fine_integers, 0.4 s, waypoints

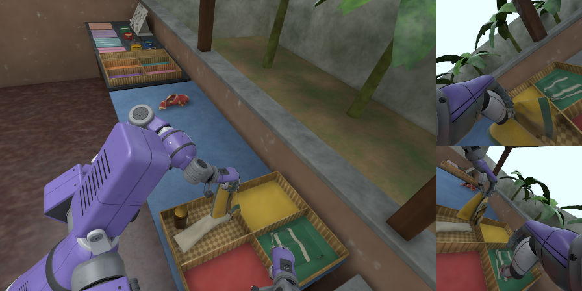R 557 -214 242, 21 23 -95, 64 71 31, 40, tips 15 20 124, 21 74 125, 4 75 125, -13 75 121. L 568 83 269, 30 0 -95, -95 1 -30, 0, tips 17 -43 122, 21 -57 125, 4 -56 125, -13 -51 122. Base. Camera 169 -389 1025, 41 63 -66, 88 -45 11
55676,-21414,24196,10756,27968,4439,3953,1536,1992,12405,2099,7439,12524,356,7450,12526,-1265,7481,12141,56763,8320,26913,-20515,20666,-3175,0,1691,-4279,12240,2124,-5707,12549,438,-5620,12541,-1279,-5098,12194,0,0,0

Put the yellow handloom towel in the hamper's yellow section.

55648,-21414,24185,10756,27969,4439,3914,1499,2036,12408,2095,7370,12522,358,7455,12523,-1262,7414,12137,57650,8731,21720,-20566,20855,-2985,0,1728,-5676,11643,1991,-4597,12107,469,-5040,12281,-1279,-5138,12195,-3,19,0
